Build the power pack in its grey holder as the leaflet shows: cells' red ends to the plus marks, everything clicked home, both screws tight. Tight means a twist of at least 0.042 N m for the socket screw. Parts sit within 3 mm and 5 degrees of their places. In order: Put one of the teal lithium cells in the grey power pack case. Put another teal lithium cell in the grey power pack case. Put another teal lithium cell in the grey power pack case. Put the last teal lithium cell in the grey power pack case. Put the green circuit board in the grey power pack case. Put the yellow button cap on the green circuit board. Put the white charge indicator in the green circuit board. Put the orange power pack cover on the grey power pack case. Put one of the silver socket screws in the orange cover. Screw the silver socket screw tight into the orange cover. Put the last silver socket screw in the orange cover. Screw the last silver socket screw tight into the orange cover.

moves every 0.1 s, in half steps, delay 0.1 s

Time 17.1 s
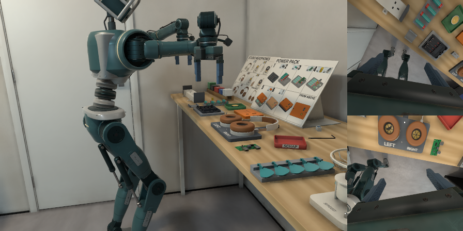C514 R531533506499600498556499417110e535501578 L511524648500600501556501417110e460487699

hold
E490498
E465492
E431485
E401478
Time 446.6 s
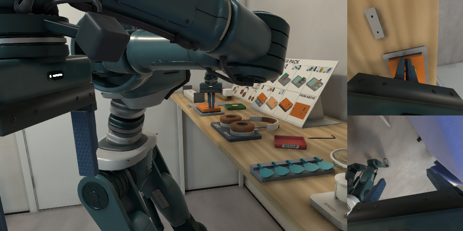C514 R471533307498600499474499403110e529501350 L545577595501600500403501525005e488475580

L500500500500516500500
L500500500500516500500
L500500500500518500500
L500500500500518500500
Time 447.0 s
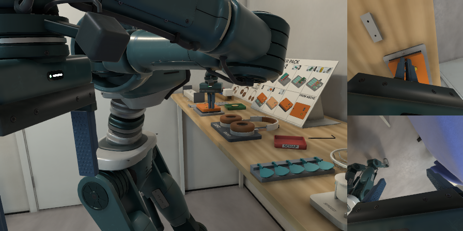C514 R471533307498600499474499403110e529501350 L545577594501600500407501538005e487476581

L500500500500516500500
L500500500500510500500
hold
hold
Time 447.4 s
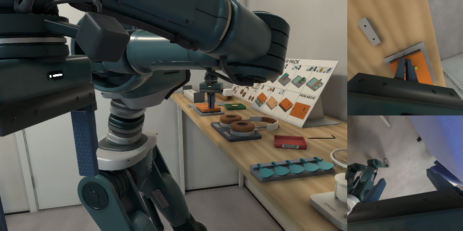C514 R471533307498600499474499403110e529501350 L545577594501600500411501546005e487476581

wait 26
L502500501500506500500
L500500500500510500500
L500500500500510500500
hold
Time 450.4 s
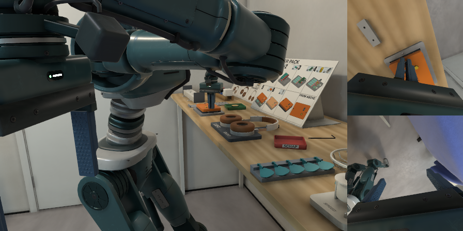C514 R471533307498600499474499403110e529501350 L545577594501600500413501549005e487476581

hold
L500500500500506500500
L500500500500510500500
L500500500500508500500
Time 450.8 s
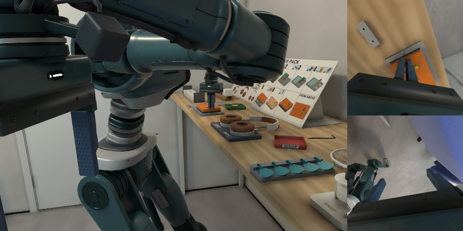C514 R471533307498600499474499403110e529501350 L545577594500600499415501553005e487476581

hold
hold
L500500500500506500500
L500500500500510500500
L500500500500508500500
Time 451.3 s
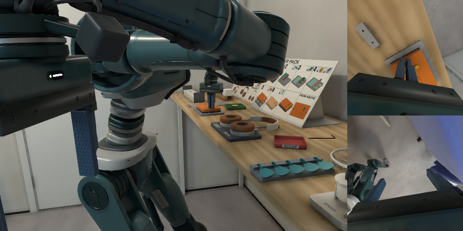C514 R471533307498600499474499403110e529501350 L545577594500600499417501556005e487476581

L500500500500504500500
hold
hold
L500500500500506500500
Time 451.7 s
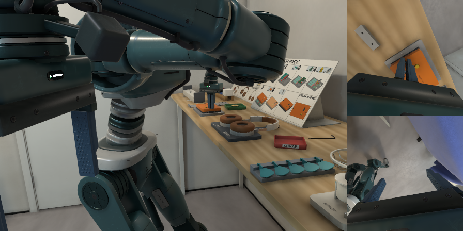C514 R471533307498600499474499403110e529501350 L545577594500600499419501559005e487476581

L500500500500510500500
L500500500500508500500
hold
hold
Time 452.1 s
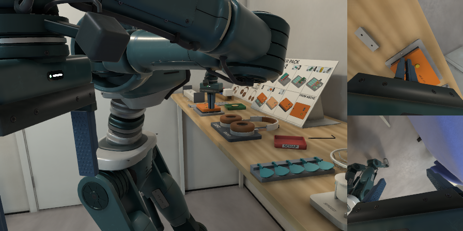C514 R471533307498600499474499403110e529501350 L545577594500600499422501562005e487477581

L502500501500506500500
L502500501500512500500
hold
L500500500
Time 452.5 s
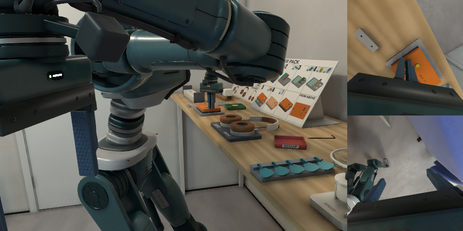C514 R471533307498600499474499403110e529501350 L545577594500600499424501565005e487477581

hold
hold
L500500500500506500500
L500500500500510500500
L500500500500508500500
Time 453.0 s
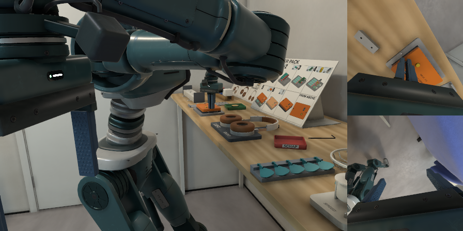C514 R471533307498600499474499403110e529501350 L545577594500600499427501568005e487477581

L500500500500504500500
hold
hold
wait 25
L500500500500510500500
